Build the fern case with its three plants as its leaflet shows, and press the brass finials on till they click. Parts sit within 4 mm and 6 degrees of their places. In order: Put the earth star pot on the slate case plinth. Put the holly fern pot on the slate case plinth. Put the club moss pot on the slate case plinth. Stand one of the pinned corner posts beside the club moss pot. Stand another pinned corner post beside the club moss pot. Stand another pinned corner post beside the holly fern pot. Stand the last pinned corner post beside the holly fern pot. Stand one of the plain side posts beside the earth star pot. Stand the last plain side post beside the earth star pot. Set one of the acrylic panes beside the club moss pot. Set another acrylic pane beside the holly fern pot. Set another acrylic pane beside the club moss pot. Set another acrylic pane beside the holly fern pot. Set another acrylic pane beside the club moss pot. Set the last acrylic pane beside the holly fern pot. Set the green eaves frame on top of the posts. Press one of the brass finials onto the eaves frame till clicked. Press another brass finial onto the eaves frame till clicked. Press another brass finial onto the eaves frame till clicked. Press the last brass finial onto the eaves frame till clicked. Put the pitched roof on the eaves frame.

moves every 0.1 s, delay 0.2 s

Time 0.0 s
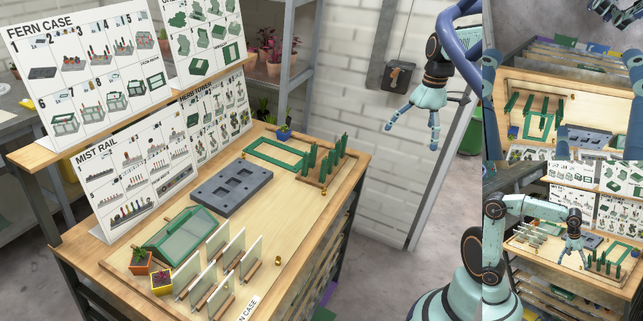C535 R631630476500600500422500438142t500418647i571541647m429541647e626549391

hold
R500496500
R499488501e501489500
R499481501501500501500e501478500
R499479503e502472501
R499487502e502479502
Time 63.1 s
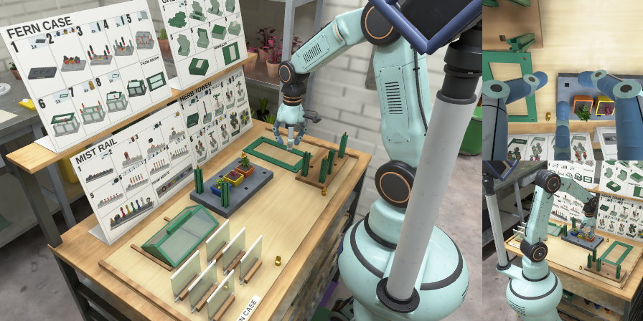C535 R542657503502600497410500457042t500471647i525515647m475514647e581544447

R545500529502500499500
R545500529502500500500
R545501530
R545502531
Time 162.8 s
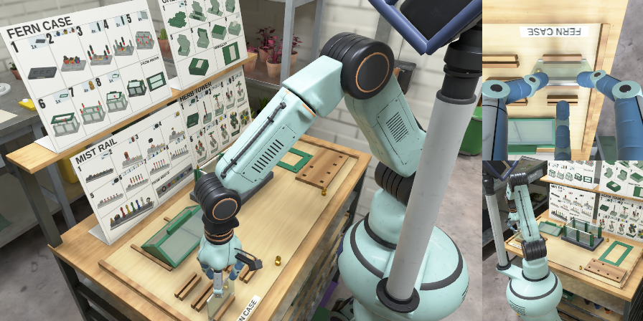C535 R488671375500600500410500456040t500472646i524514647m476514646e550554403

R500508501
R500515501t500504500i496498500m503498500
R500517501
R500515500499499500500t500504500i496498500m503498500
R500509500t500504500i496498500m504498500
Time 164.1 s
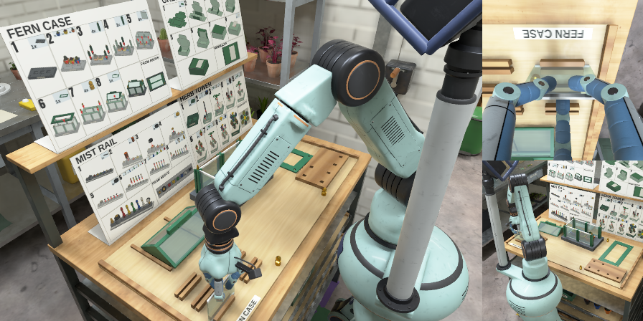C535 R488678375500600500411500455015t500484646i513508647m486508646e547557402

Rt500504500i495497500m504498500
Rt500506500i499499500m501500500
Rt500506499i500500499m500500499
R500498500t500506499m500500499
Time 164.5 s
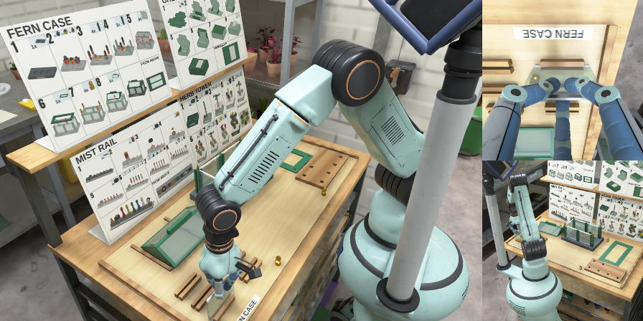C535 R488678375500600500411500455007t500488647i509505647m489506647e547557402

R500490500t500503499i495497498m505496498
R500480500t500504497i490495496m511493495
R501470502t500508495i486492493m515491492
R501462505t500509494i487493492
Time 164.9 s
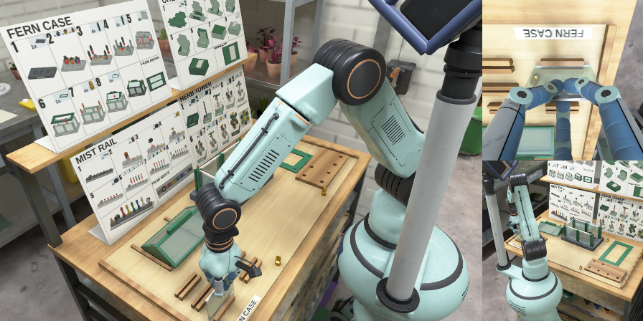C535 R488675375500600500411500455003t500493647i508504646m489507647e549556403

R502460514t500509495
R502461524
R504470530500504500500i488495493m513492492
R505480532500508500500i488494492
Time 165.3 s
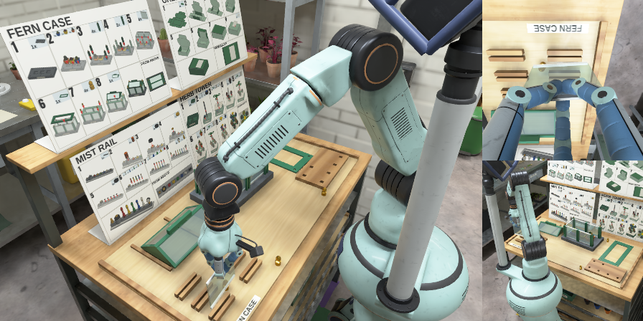C535 R489661378500600500411499455001t500493646i506503646m490506647e555551407

R504489526500513500500
R503494522500516501500
R506496532500517501500i488494493
R509493545501518501500
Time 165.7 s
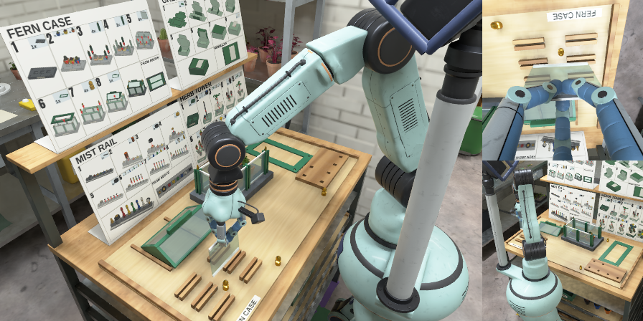C535 R491651392499600499405499469001t500492646i506502646m490506647e564545414

R510491551501518501500
R509491550500517501500
R509491550500517501500
R510490552501517501500
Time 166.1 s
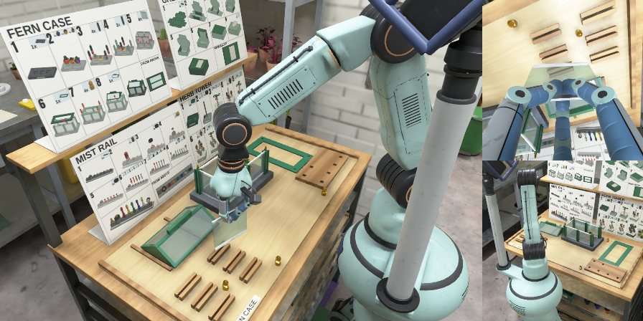C535 R493649408497600499400497492001t500493646i506503646m490506647e570543420

R510489552501517501500
R509489551500517501500
R508490552500517501500
R508491551501517500500
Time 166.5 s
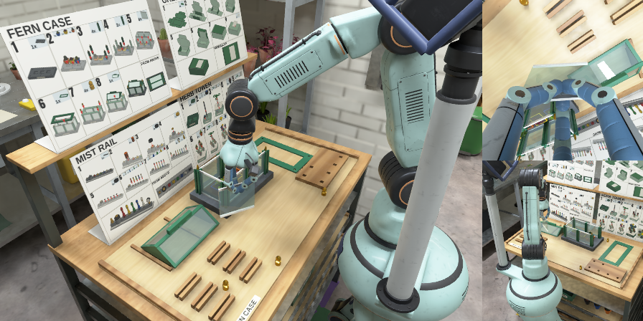C535 R497645430495600500402495517001t500493646i506502646m490506647e577541425

R508492551501517500500
R509492551501517501500
R508491552501517501500
R507490552501517501500
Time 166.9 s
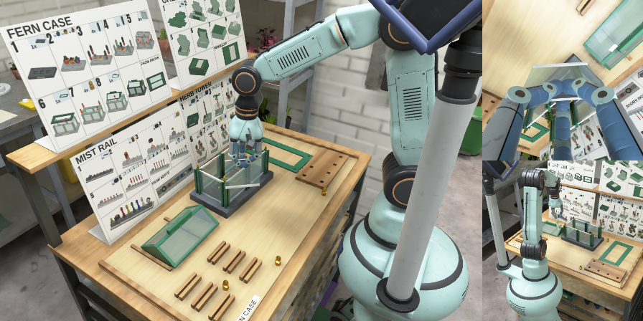C535 R501641453494600500409494542001t500493646i506502646m490506647e579540429

R507489553501517501500
R508488553500517501500
R509489552500517501500
R509491553501517501500
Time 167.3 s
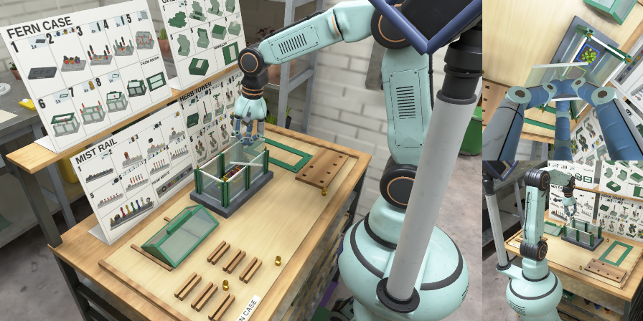C535 R505636478492600502425493566001t500493646i506502646m490506647e578542436

R509491553501518501500
R508491549501517501500
R506494537501517501500
R504500524500515500500
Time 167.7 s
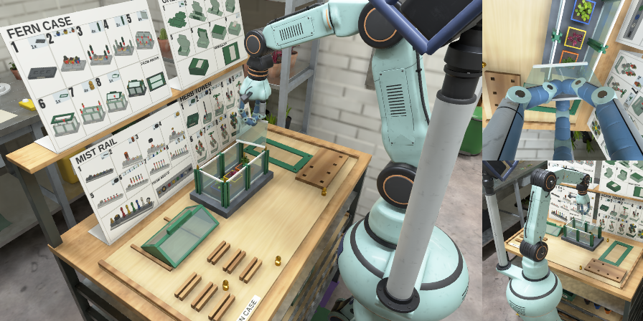C535 R508632498491600503442492581001t500493646i506502646m490506647e576544442

R503511523500509500500
R502520526501503500500
R502523519
R500519507
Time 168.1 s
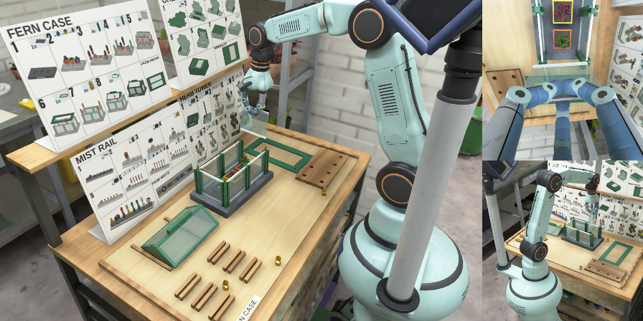C535 R510632512491600505460492591001t500493646i506502646m490506647e573546449

R500510500
R500503499
hold
hold
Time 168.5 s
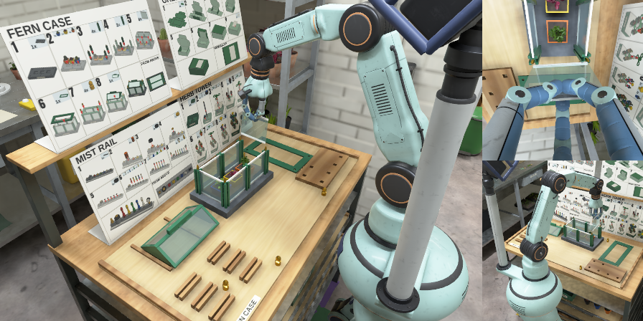C535 R510640517492600505461492592001t500493646i506502646m490506647e570549453

R500505499502502501500
R500510498503503502500
R500511498503503502500
R500510499503503501500
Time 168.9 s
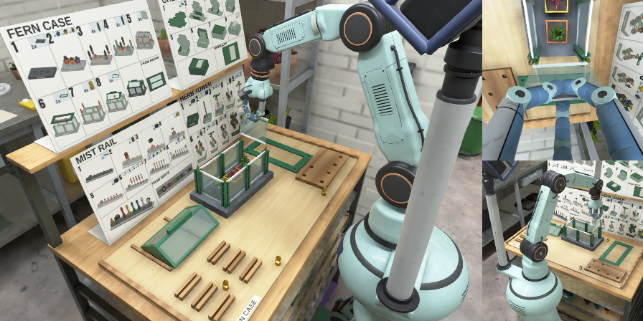C535 R511641517491599507462490592001t500493646i506502646m490506647e571549452

R501510499
R501509499500501500500
R502508499
R502506499
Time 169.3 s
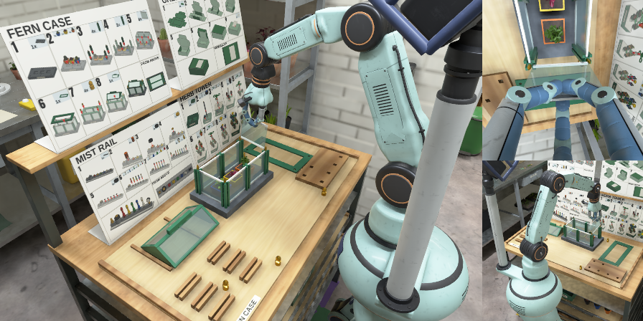C535 R511646516490599511466486593001t500493646i506502646m490506647e571548452

R500507500499500499500
R497510501498500498500
R495514503497500496500
R495515503497500495500
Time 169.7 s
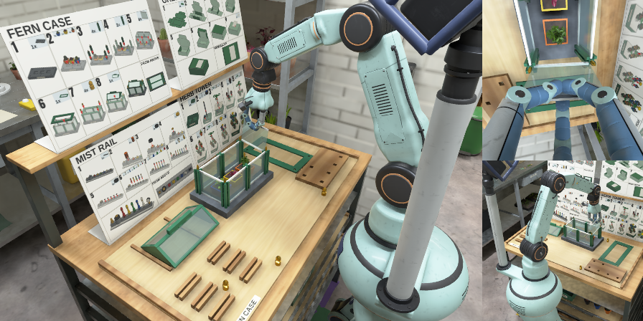C535 R511649516490599510466487593001t500493646i506502646m490506647e570549452

R496510502498500497500
hold
hold
hold
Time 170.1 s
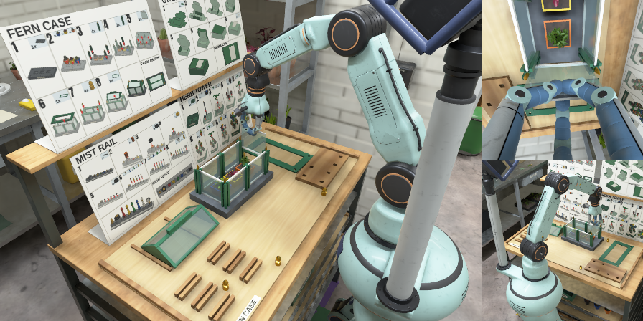C535 R509654517496600506466493594001t500493646i506502646m490506647e565553457

R500508501
R500517501499500499500
R500524502498500498500
R499527502498500499500
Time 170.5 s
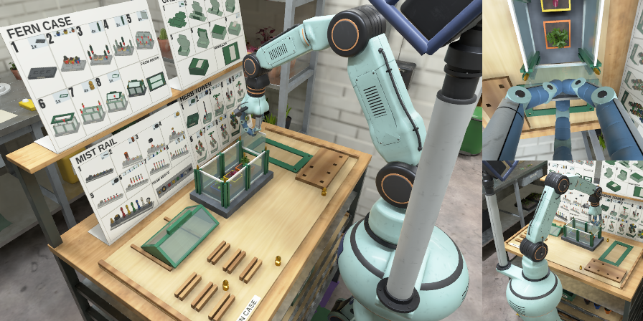C535 R509657517496600506466493594001t500493646i506502646m490506647e564554458

R499526501498500499500
R500521501
R500516501
R500512500500501500500
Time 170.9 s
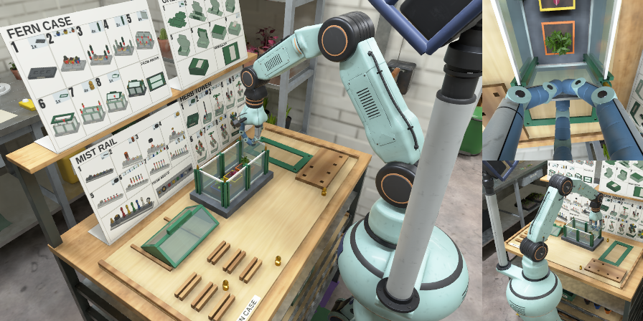C535 R509667518498600503466497594001t500493646i506502646m490506647e561558462

R500506500
hold
hold
Rt500507497i491496495m510494495
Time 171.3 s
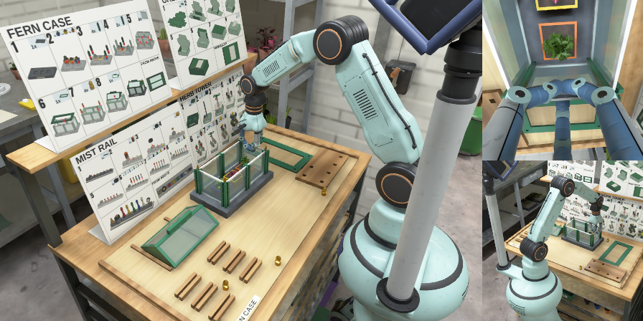C535 R509672518498600503466497594001t500493646i506502646m490506647e559560464

Rt500502499i497499498m503498498
Rt500499500i501501500m499501500
Rt500497500i503502500m497501500
Rt500495500i504502500m496502500
Rt500487500i512508500m489507499
Rt500488500m491505500
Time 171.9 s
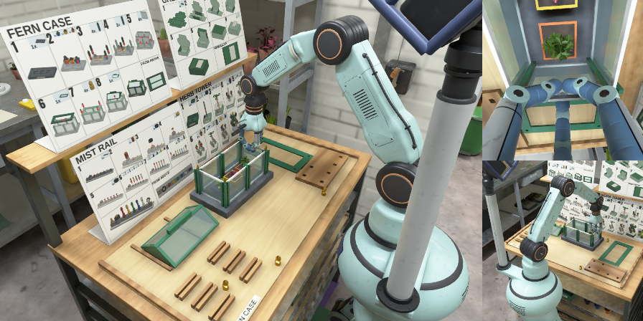C535 R509672518498600503466497594006t500490647i509503646m488507647e559560464

Rm495503500
hold
hold
hold
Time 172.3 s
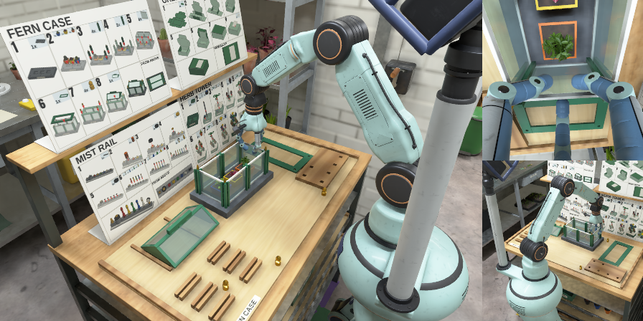C535 R509672518498600503466497594029t500478647i519511646m480512647e559560464

hold
R500491499
R501481500
R503474507
R504472516500499500500t500505500i496498500m504497500
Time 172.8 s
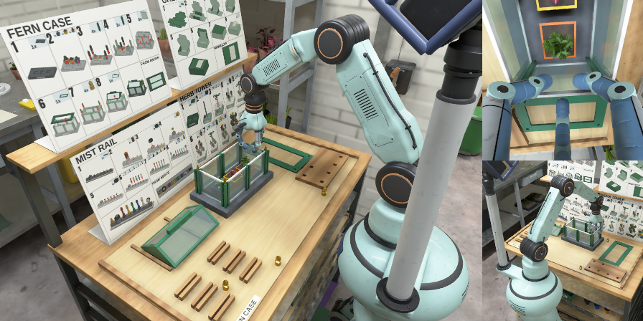C535 R509668518498600503466497594030t500477647i520511646m480512647e560559463

R504484520503494502500
R504500522506489504500t500505500m505497500
R506511528507487505500t500501500m502499500
R508515536508486506500t500503499i496498499m505498498
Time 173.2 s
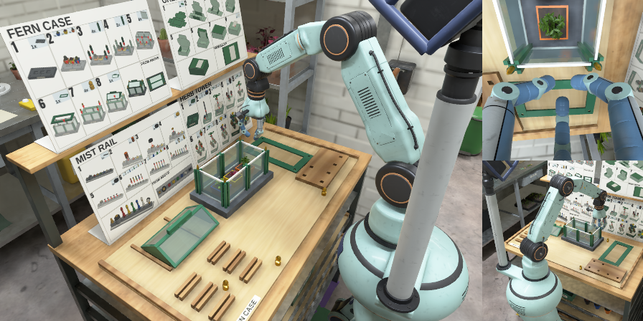C535 R511661526495600507459492591021t500482647i517509646m483509647e563557463

R509518541509485506500t500501500i497499500m502499500
R508520543510484506500t500503499i497498499m504498498
R508521544509484507500t500506497i493496496m508495496
R508521544509485507500t500501500i499499500m501499500
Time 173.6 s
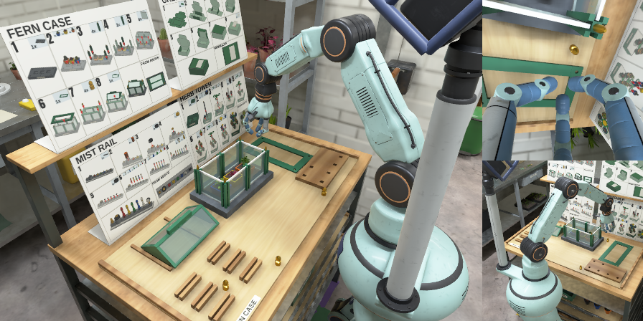C535 R514669543484597516441477577015t500484646i514508646m487508646e565562472

R508519539510485507500t500502499i496498499m503498499
R507518532509486506500t500505498i494497497m506497497
R506524526506491504500t500497502i503502502m496503502
R504530521503496502500
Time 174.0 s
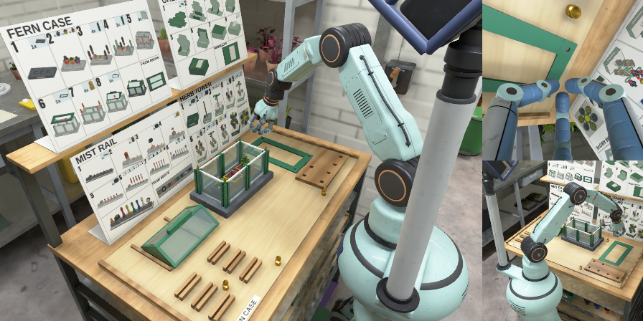C535 R516676559471593522429464561007t500488645i510506644m491505644e567568480

R502529513
R500522505m497501501
R500511501
hold
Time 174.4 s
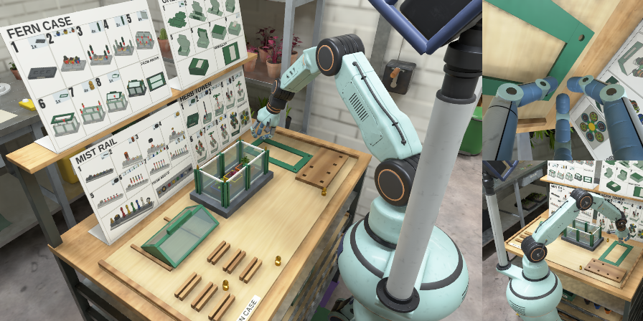C535 R518688566468592524427460555015t500484647i513508646m487508646e567577488

hold
hold
R499506499500501500500
R500511498
R500513498
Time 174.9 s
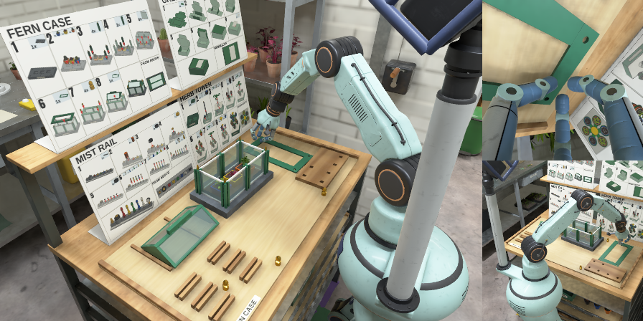C535 R518690566468591524427459555016t500484647i513508646m486508646e566579489

R499512500
R495507503
R492503506
R490501508
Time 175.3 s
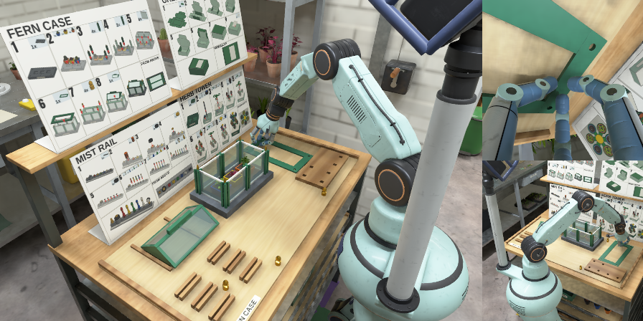C535 R517695566468592524427460556016t500484647i513508646m486508646e565582491

R489501508
R489501508
R489501508t500500499
R490501509
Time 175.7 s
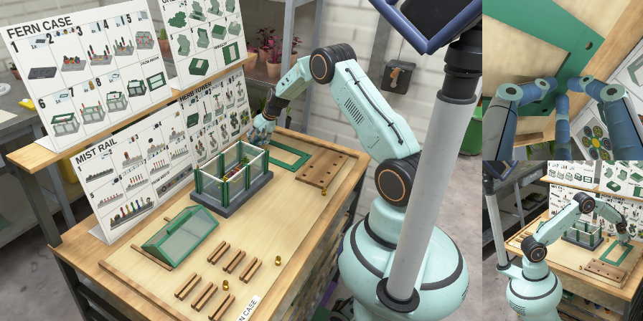C535 R514695569468592524427460555016t500484647i513508646m486508646e563585492

R491501508
R495501504
hold
hold
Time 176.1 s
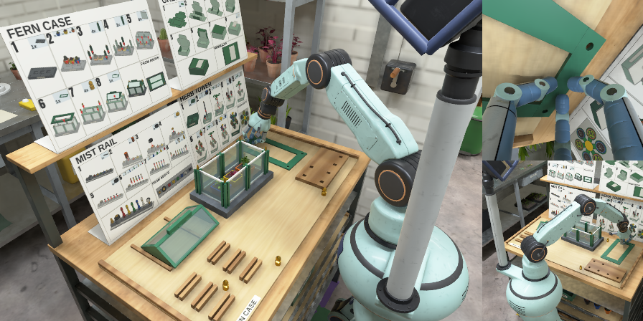C535 R509696572468592524427460556016t500484646i513508646m486508646e561589493

R500490501t500500501
R501479500
R507475492499499499500
R514479482497498497500
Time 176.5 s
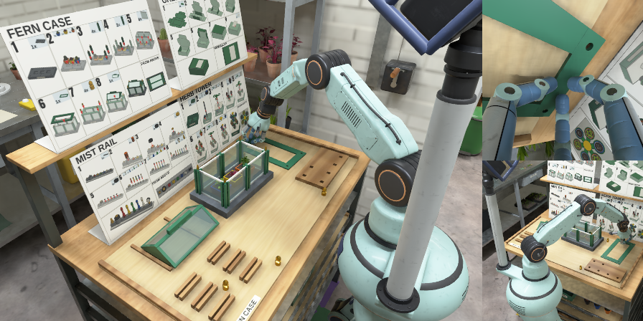C535 R509693573468591524427460555016t500484647i513508646m486508646e562587492

R521486474495496493500
R526494467493494490500
R530497462492493489500
R533496459491493489500
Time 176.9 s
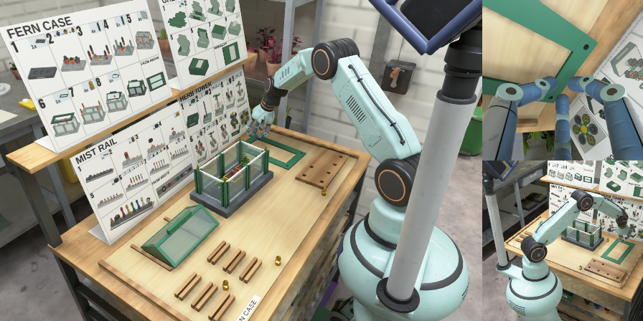C535 R515686566472594520424465554016t500484647i513508646m486508646e564579488

R534496459491493489500
R533497460491492489500
R532498460491492488500
R531500462491493488500
